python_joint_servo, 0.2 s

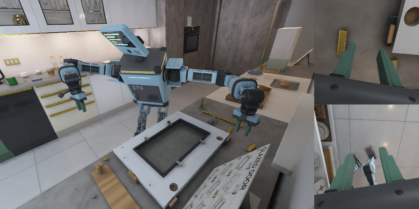R joints 148 57 -115 111 -76 84 -115, 470 -299 166, 1 0 -100, -26 -97 0, 40. L joints 101 87 -70 76 -91 92 131, 408 673 106, 0 0 -100, -62 -79 0, 36. Torso joints 378. Base. Camera 1097 435 610, -84 -28 -47, -29 96 -5
right.servo_j([2.584, 0.996, -2.013, 1.942, -1.326, 1.466, -2.008])
right.gripper.move(0.040)
left.servo_j([1.761, 1.517, -1.214, 1.324, -1.596, 1.608, 2.279])
left.gripper.move(0.036)
torso.move(0.378)
base.move(0.000, 0.000, 0.000)

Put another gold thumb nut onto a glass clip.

right.servo_j([2.579, 0.995, -2.015, 1.931, -1.326, 1.464, -2.017])
left.servo_j([1.763, 1.510, -1.213, 1.322, -1.600, 1.612, 2.283])
base.move(0.029, -0.018, 0.014)
